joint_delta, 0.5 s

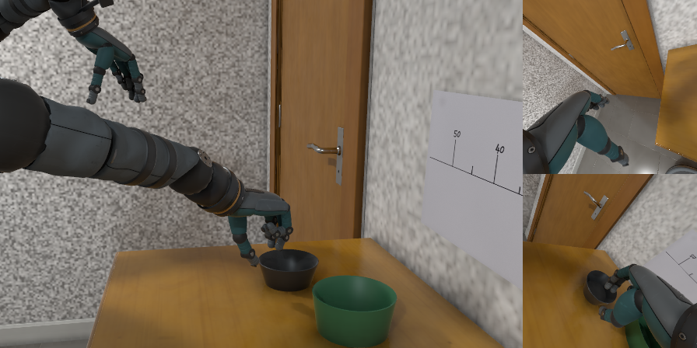R joints 76 118 -95 125 47 -23 46, 359 -437 75, 30 -5 -95, 94 -16 30, 35, tips 15 22 124, 24 72 125, 7 72 125, -10 40 66, -22 39 60. L joints 127 6 -80 94 91 -100 89, 375 -76 307, 0 0 -100, -100 0 0, 96, tips 15 12 123, 21 -106 124, 4 -106 125, -13 -107 122, -28 -104 102. Torso joints 705. Camera -254 -854 351, 81 56 -20, 57 -82 1

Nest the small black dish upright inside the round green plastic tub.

R515487475491471500518493t500504500i500496500m500495500r500501500l500500500 L500499500499500500500500
